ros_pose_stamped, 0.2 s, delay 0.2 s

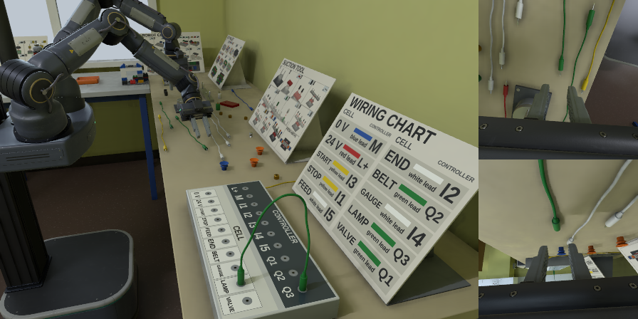R 553 -131 836, 12 -76 -64, 99 15 0, 29. L 499 236 922, 0 -1 -100, -99 -16 0, 26. Base. Camera 379 -1270 1267, 23 88 -42, 97 -26 0
right_pose: {position: {x: 0.5531, y: -0.1305, z: 0.8356}, orientation: {x: 0.589, y: 0.688, z: -0.276, w: 0.321}}
right_gripper: {position: 0.0286}
left_pose: {position: {x: 0.4990, y: 0.2357, z: 0.9217}, orientation: {x: 0.760, y: -0.650, z: 0.003, w: 0.003}}
left_gripper: {position: 0.0256}
base: {forward: 0.0000, left: 0.0000, turn_left: 0.000}

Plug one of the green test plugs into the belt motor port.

right_pose: {position: {x: 0.5533, y: -0.1318, z: 0.8076}, orientation: {x: 0.586, y: 0.691, z: -0.274, w: 0.323}}
right_gripper: {position: 0.0238}
base: {forward: 0.0000, left: 0.0001, turn_left: 0.000}
